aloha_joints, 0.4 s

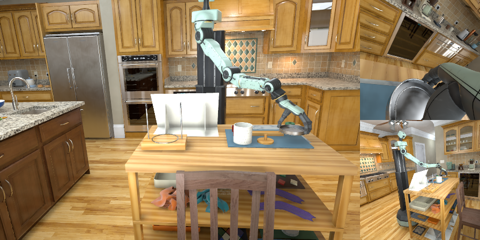R joints -51 44 45 15 -55 -25, 511 627 83, 0 0 -100, 32 95 0, 115, tips 21 -20 144, 27 131 146, 5 131 147, -17 126 145. Torso joints 808. Base. Camera 1882 513 496, -89 -36 -27, -37 93 -3
[-0.888, 0.770, 0.780, 0.261, -0.952, -0.441, 1.00, 0.021, -0.020, 0.144, 0.027, 0.131, 0.146, 0.005, 0.131, 0.147, -0.017, 0.126, 0.145, 0.808, 0.000, 0.000, 0.000]

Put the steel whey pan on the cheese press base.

[-0.888, 0.779, 0.740, 0.267, -0.922, -0.451, 1.00, 0.017, 0.003, 0.148, 0.026, 0.110, 0.151, 0.006, 0.116, 0.149, -0.015, 0.122, 0.146, 0.843, 0.000, 0.000, 0.000]
